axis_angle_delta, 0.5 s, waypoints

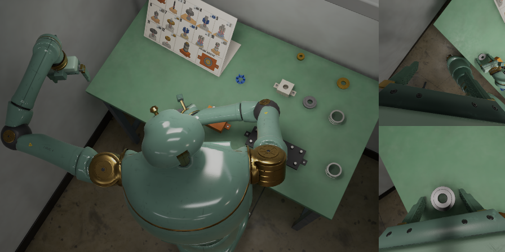R 390 72 870, 41 33 -85, 62 -79 0, 82. L 394 419 1250, 0 0 -100, 0 -100 0, 110. Base. Camera -265 -117 2548, 34 8 -94, 0 -100 -9

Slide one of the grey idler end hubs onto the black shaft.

right position: 0.0 0.0 0.0; rotation: 0.42 -0.91 0.05 0.4; gripper: 4.7
left position: 0.0 0.0 0.0
base: 0.0 0.0 0.0
